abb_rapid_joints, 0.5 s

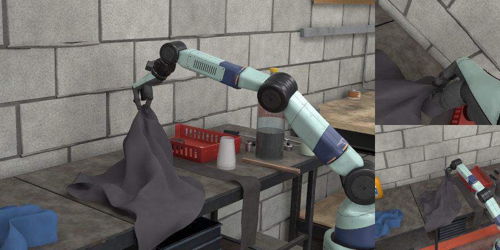R joints 18 47 -26 30 17 68 4, 700 -327 1133, 0 0 -100, 82 -58 0, 0, tips 15 35 124, 24 49 125, 6 51 125, -10 43 56, -22 42 51. Camera 687 1647 1524, -7 -97 -22, -100 7 2
MoveAbsJ [17.8,46.7,-26.1,30.4,16.6,68.0,4.2], vmax, fine, tool0;
g_MoveTo 0.1;
Set_thumb [14.6,34.8,124.5];
Set_index [24.4,49.0,125.3];
Set_middle [5.9,50.8,125.4];
Set_ring [-10.4,43.2,55.7];
Set_little [-22.0,41.8,51.0];

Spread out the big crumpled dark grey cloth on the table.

MoveAbsJ [17.8,46.7,-26.0,30.3,16.6,68.1,4.2], vmax, fine, tool0;
g_MoveTo 0.0;
Set_thumb [20.6,76.4,102.4];
Set_index [16.5,28.8,114.9];
Set_middle [4.4,31.4,113.2];
Set_ring [-10.6,43.5,55.5];
Set_little [-21.6,41.8,51.0];
